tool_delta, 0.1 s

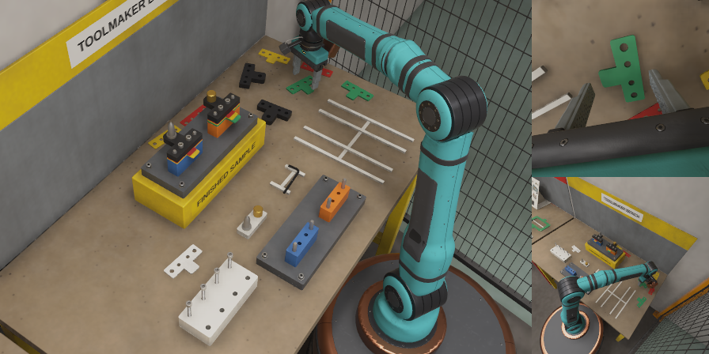R 200 1251 1481, 0 100 0, -64 0 77, 72. Camera 1292, 5 76 65, 100 -7 0

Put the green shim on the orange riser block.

R499499516500500500500
